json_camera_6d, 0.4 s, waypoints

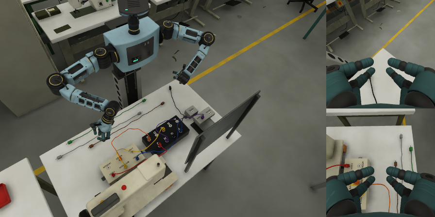R -364 162 1153, -47 73 49, -61 -67 41, 20, tips 19 -19 109, 19 18 108, -19 21 131, -19 -21 131. L 134 -249 1554, 0 -23 97, 98 20 4, 24, tips 19 20 109, 19 -20 109, -19 -21 131, -19 21 131. Base. Camera 1306, 6 -55 -83
{"right": {"position": [-0.364, 0.162, 1.153], "rotation": [-0.635, 0.106, -0.765, -0.612, -0.674, 0.415], "gripper": 0.020, "thumb": [0.019, -0.019, 0.109], "index": [0.019, 0.018, 0.108], "middle": [-0.019, 0.021, 0.131], "ring": [-0.019, -0.021, 0.131]}, "left": {"position": [0.134, -0.249, 1.554], "rotation": [0.205, -0.953, -0.222, 0.979, 0.200, 0.042], "gripper": 0.024, "thumb": [0.019, 0.020, 0.109], "index": [0.019, -0.020, 0.109], "middle": [-0.019, -0.021, 0.131], "ring": [-0.019, 0.021, 0.131]}, "base": [0.000, 0.000, 0.000]}

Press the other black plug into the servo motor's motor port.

{"right": {"position": [-0.455, 0.181, 1.226], "rotation": [-0.419, -0.169, -0.892, -0.610, -0.676, 0.414], "gripper": 0.021, "thumb": [0.019, -0.019, 0.109], "index": [0.019, 0.018, 0.109], "middle": [-0.019, 0.021, 0.131], "ring": [-0.019, -0.022, 0.130]}, "left": {"position": [0.079, -0.232, 1.588], "rotation": [0.035, -0.921, -0.387, 0.993, -0.011, 0.116], "gripper": 0.023, "thumb": [0.019, 0.020, 0.109], "index": [0.019, -0.020, 0.109], "middle": [-0.019, -0.021, 0.131], "ring": [-0.019, 0.021, 0.131]}, "base": [0.000, 0.000, 0.000]}
